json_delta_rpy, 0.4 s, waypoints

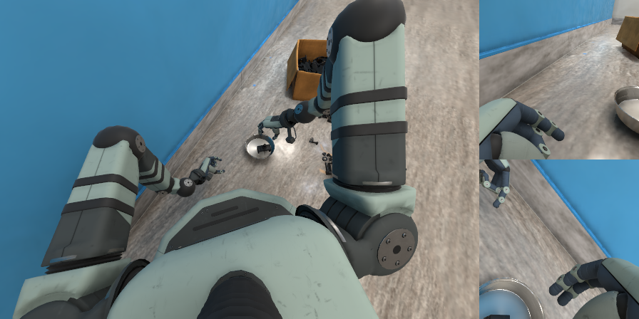R 461 -253 172, 0 0 -100, 73 68 0, 44, tips 13 11 104, 20 68 105, 5 68 105, -8 33 55. L 429 -29 74, -1 -78 -63, -100 1 0, 30, tips 12 -10 104, 12 -69 105, 5 -37 62, -9 -34 55. Head -17 63. Camera 113 -19 736, 43 -13 -89, -30 -96 0

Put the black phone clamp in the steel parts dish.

{"done": true}
